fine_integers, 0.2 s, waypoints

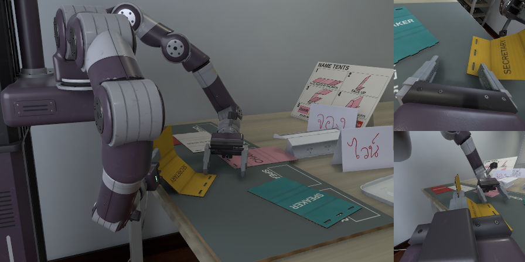R 206 -153 104, 56 80 19, 80 -59 12, 2. L 408 -135 31, -41 -75 -51, -87 49 -1, 94. Base. Camera 28 -977 400, 32 91 -27, 94 -33 0
20642,-15251,10420,-14336,-8648,-18623,198,40816,-13498,3138,10936,-18794,6400,9400,0,0,0

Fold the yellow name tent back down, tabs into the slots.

21000,-15534,10647,-14457,-8191,-18362,0,40783,-13520,2861,10906,-18920,6491,9400,1,1,0
